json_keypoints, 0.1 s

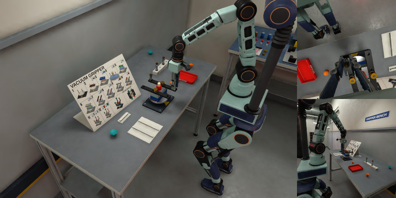R 371 213 994, 0 0 -100, 0 100 0, 23. Base. Camera -103 1245 1857, 41 -63 -65, -84 -54 0
{"arm": {"points": [371.3, 213.7, 1113.5, 371.2, 191.6, 993.6, 371.0, 234.8, 993.4]}, "base": [0.0, 0.0, 0.000]}

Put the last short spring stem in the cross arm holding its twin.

{"arm": {"points": [371.5, 213.8, 1113.7, 371.4, 186.1, 993.8, 371.2, 240.4, 993.6]}, "base": [0.1, 0.0, 0.000]}
